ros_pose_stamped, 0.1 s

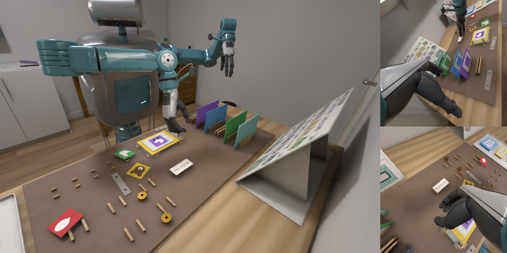R 604 -50 915, 18 54 -82, 26 -83 -49, 24, tips 15 28 124, 21 67 125, 4 67 125. L 495 327 1030, 0 -1 -100, -76 65 0, 96, tips 15 12 123, 21 -106 124, 4 -106 125. Base. Camera 986 -426 1230, -59 62 -52, 71 70 4
right_pose: {position: {x: 0.6035, y: -0.0502, z: 0.9147}, orientation: {x: -0.949, y: -0.103, z: -0.126, w: 0.271}}
right_gripper: {position: 0.0244}
right_thumb: {thumb_x: 0.0150, thumb_y: 0.0277, thumb_z: 0.1240}
right_index: {index_x: 0.0209, index_y: 0.0673, index_z: 0.1251}
right_middle: {middle_x: 0.0040, middle_y: 0.0668, middle_z: 0.1254}
left_pose: {position: {x: 0.4953, y: 0.3269, z: 1.0300}, orientation: {x: 0.421, y: -0.907, z: 0.002, w: 0.001}}
left_gripper: {position: 0.0960}
left_thumb: {thumb_x: 0.0152, thumb_y: 0.0120, thumb_z: 0.1231}
left_index: {index_x: 0.0212, index_y: -0.1056, index_z: 0.1242}
left_middle: {middle_x: 0.0041, middle_y: -0.1062, middle_z: 0.1253}
base: {forward: 0.0000, left: 0.0000, turn_left: 0.000}

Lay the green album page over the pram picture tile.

right_pose: {position: {x: 0.6468, y: -0.0511, z: 0.9522}, orientation: {x: -0.903, y: -0.150, z: -0.200, w: 0.349}}
right_gripper: {position: 0.0209}
right_thumb: {thumb_x: 0.0150, thumb_y: 0.0304, thumb_z: 0.1235}
right_index: {index_x: 0.0209, index_y: 0.0642, index_z: 0.1251}
right_middle: {middle_x: 0.0040, middle_y: 0.0652, middle_z: 0.1250}
base: {forward: 0.0001, left: -0.0001, turn_left: 0.000}
